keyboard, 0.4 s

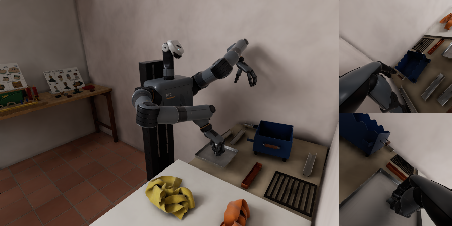R 235 599 900, 0 100 0, 77 0 -63, 0, tips 16 39 123, 24 55 125, 6 56 123, -13 41 58. L 473 308 1253, 1 100 3, -65 -2 76, 96, tips 17 13 122, 29 -106 123, 6 -107 125, -18 -107 121. Base. Camera 1424, -1 37 93, 100 4 0

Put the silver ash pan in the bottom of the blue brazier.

R> a3 r9 s1 e1 L> a10 r2 w6 q2
